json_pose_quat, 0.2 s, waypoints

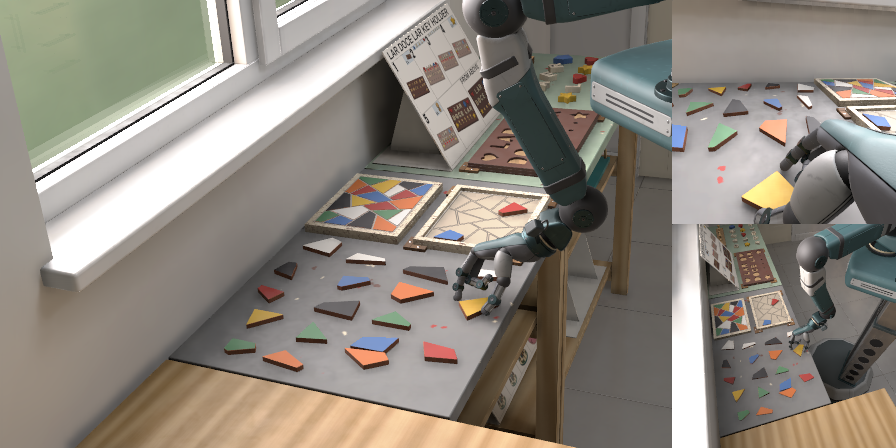R 234 339 16, -20 58 -79, 95 30 -2, 32, tips 15 15 124, 15 79 125, 6 43 74. Base. Camera -1030 974 866, 85 -28 -44, -34 -94 -8
{"arm": {"position": [0.234, 0.339, 0.016], "rotation": [0.267, -0.561, -0.762, -0.184], "gripper": 0.032, "thumb": [0.015, 0.015, 0.124], "index": [0.015, 0.079, 0.125], "middle": [0.006, 0.043, 0.074]}, "base": [0.000, 0.000, 0.000]}

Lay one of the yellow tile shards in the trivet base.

{"arm": {"position": [0.234, 0.339, 0.015], "rotation": [0.266, -0.561, -0.762, -0.185], "thumb": [0.015, 0.014, 0.124], "index": [0.016, 0.079, 0.125], "middle": [0.006, 0.043, 0.075]}}
